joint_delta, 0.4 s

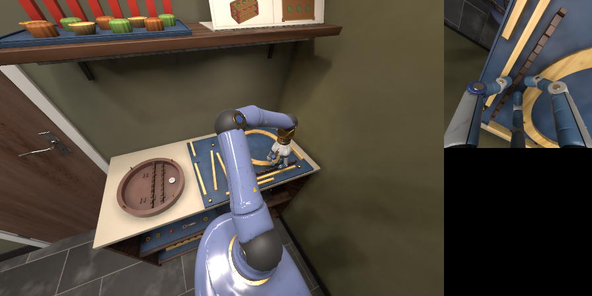R joints -4 54 -69 101 46 68 -80, 369 -316 895, -15 0 -99, 99 0 -15, 25, tips 0 -20 146, 18 10 146, -18 10 147. Torso joints 506. Base. Camera 15 124 1531, 65 -23 -73, -33 -94 0

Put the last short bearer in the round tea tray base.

R508511519508513478493499t500500500i499499500m500501500 B500500500
